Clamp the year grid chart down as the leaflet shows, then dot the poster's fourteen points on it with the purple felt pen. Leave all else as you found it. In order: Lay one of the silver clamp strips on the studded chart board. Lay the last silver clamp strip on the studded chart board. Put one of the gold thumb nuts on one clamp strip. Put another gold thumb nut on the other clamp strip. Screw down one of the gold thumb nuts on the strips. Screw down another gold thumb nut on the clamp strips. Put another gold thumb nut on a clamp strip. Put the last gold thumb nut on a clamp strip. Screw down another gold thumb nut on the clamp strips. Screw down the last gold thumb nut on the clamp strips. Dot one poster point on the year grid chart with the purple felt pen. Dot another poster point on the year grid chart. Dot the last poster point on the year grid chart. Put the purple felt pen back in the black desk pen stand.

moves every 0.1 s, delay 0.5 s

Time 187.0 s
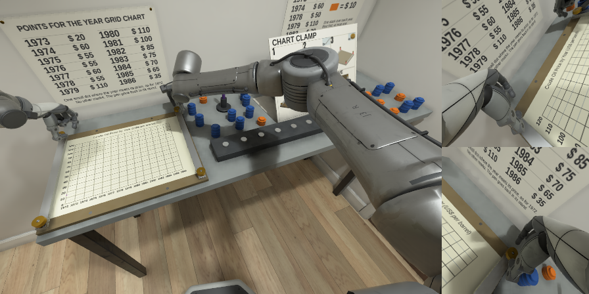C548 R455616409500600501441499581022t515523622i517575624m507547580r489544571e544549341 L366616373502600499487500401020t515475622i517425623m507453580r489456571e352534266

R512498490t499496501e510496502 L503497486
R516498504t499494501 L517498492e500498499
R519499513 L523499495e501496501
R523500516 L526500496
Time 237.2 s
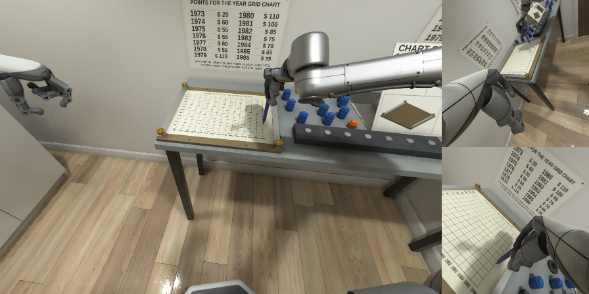C548 R540593389498600506488494599000t518539622i519563624m507548568r489547560e620527314 L394573347499600500423500437020t516475622i517424623m507453580r489456571e351518249

R501498499
R501491499
R502483500
R508472504
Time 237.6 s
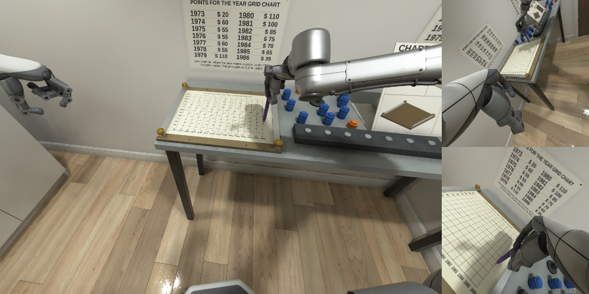C548 R540592389498600506488494599000t518539622i519563624m507548568r489547560e620525314 L394573347499600500423500437020t516475622i517424623m507453580r489456571e351518249

R517466510
R530476518e506489490
R540489525499500500500e507495491
R545496528e506499493
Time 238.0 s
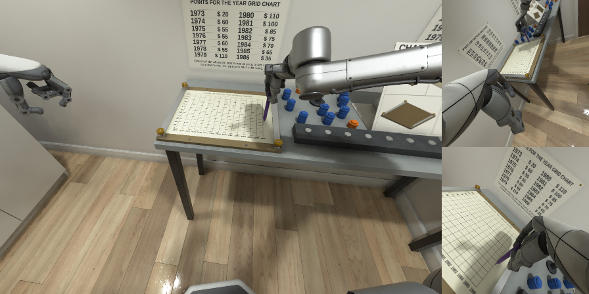C548 R540590389498600506488494599000t518539622i519563624m507548568r489547560e620524313 L394573347499600500423500437020t516475622i517424623m507453580r489456571e351518248

R547498528499500499500t503511496
R546498528t503511496
R546498528499500499500t503511496
R546497528t503511496
